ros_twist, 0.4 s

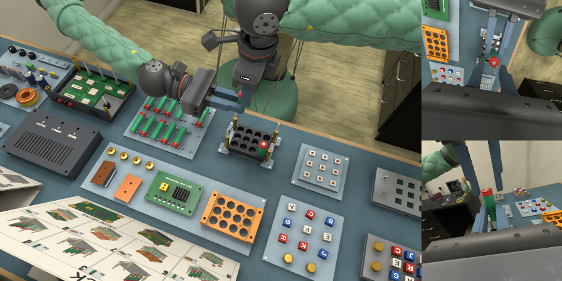R 722 115 157, -2 100 0, 100 2 1, 17. L 722 135 199, 0 0 -100, -100 0 0, 32. Base. Camera 1134 222 698, -47 -21 -86, -38 93 -1

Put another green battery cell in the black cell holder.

right_twist: {linear: {x: -0.002, y: 0.033, z: 0.002}, angular: {x: 0.00, y: 0.01, z: -0.02}}
right_gripper: {position: 0.000}
left_twist: {linear: {x: 0.000, y: 0.001, z: 0.000}, angular: {x: 0.00, y: 0.00, z: 0.00}}
left_gripper: {position: 0.032}
cmd_vel: {linear: {x: 0.000, y: 0.000}, angular: {z: 0.000}}
